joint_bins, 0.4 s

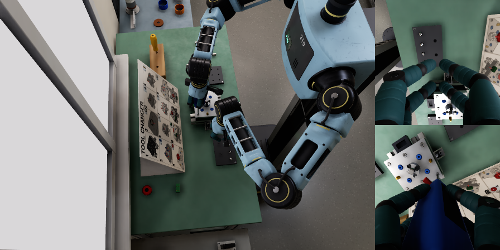R joints 58 15 -76 94 58 -97 9, 418 1 1063, 1 -3 -100, 44 90 -2, 18, tips 20 -16 129, 19 18 130, -19 16 130, -19 -17 130. L joints 56 50 -85 125 -120 85 71, 340 147 1034, 0 0 -100, 100 -7 0, 3, tips 19 10 131, 19 -10 131, -19 -9 131, -19 10 131. Torso joints 917. Base. Camera 482 577 2106, -1 -41 -91, -100 8 -2

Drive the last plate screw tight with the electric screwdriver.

128 128 128 128 128 128 128 7 128 128 128 128 128 128 128 128 128 128 128 128 128 128 128 128 128 128 128 8 128 128 128 128 128 128 128 128 128 128 128 128 128 128 128 128
